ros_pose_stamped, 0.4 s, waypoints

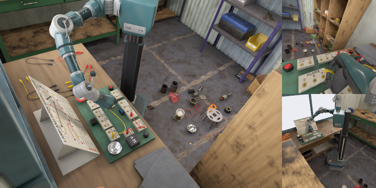R 490 -18 864, -39 -1 -92, -6 100 1, 1, tips 18 34 106, 19 56 108, 7 45 65, -10 42 57, -21 41 52. Base. Camera 1211 182 1791, -67 -3 -74, -19 97 14
pose: {position: {x: 0.4905, y: -0.0179, z: 0.8642}, orientation: {x: 0.030, y: -0.980, z: -0.001, w: 0.197}}
gripper: {position: 0.0011}
thumb: {thumb_x: 0.0177, thumb_y: 0.0345, thumb_z: 0.1059}
index: {index_x: 0.0191, index_y: 0.0563, index_z: 0.1075}
middle: {middle_x: 0.0066, middle_y: 0.0447, middle_z: 0.0647}
ring: {ring_x: -0.0102, ring_y: 0.0419, ring_z: 0.0574}
little: {little_x: -0.0214, little_y: 0.0409, little_z: 0.0520}
base: {forward: 0.0000, left: 0.0000, turn_left: 0.000}

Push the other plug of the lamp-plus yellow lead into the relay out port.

pose: {position: {x: 0.4994, y: -0.0156, z: 0.8834}, orientation: {x: 0.052, y: -0.991, z: -0.001, w: 0.120}}
gripper: {position: 0.0000}
thumb: {thumb_x: 0.0177, thumb_y: 0.0390, thumb_z: 0.1039}
index: {index_x: 0.0201, index_y: 0.0513, index_z: 0.1045}
middle: {middle_x: 0.0067, middle_y: 0.0447, middle_z: 0.0643}
ring: {ring_x: -0.0102, ring_y: 0.0429, ring_z: 0.0569}
little: {little_x: -0.0214, little_y: 0.0419, little_z: 0.0520}
base: {forward: 0.0001, left: 0.0000, turn_left: 0.000}
